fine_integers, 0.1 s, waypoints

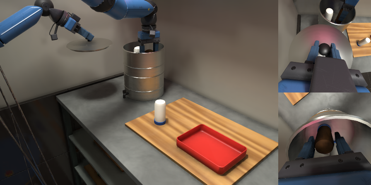R 685 -242 211, 0 0 -100, -77 64 0, 56. L 523 -20 323, 63 -43 -64, -57 -82 0, 33. Base. Camera -342 -816 614, 76 47 -45, 52 -86 -2
68514,-24211,21065,-13289,28427,-6,5644,52341,-1988,32324,25203,-7898,11797,3295,0,0,0

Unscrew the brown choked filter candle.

68486,-24236,21083,-6420,30720,-18,5644,52294,-2048,32356,25193,-7897,11814,108,7,-1,6
